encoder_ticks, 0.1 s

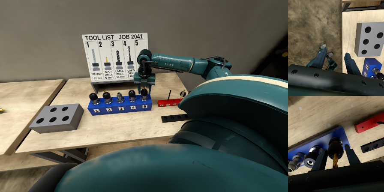R joints 60 67 -61 112 -100 95 86, 412 -327 941, 0 0 -100, -71 -71 0, 49. L joints 90 49 -77 93 -89 103 -97, 493 266 1052, 0 0 -100, 64 -77 0, 50. Torso joints 411. Base. Head -40 46. Camera 91 -52 1340, 53 -45 -72, -64 -76 0
2736,2814,1349,3317,911,3126,3028,49,3075,2610,1173,3102,1032,3223,948,50,411,0,0,2048,1591,2568

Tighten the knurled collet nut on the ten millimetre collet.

2740,2815,1344,3317,913,3123,2720,49,3075,2610,1173,3102,1032,3223,948,50,411,0,0,2048,1592,2568
